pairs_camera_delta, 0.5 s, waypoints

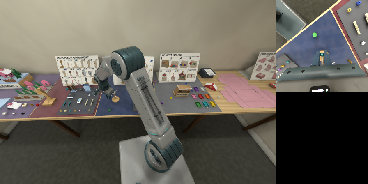R -246 48 772, -1 66 75, -89 -36 30, 13. Base. Camera 713, 0 -66 -75

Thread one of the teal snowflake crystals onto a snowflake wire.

position x=+17 y=-24 z=+20 rotation rx=+0.1 ry=+0.0 rz=+0.0 grip=-3 | base forward=+0 left=+0 turn_left=+0.0
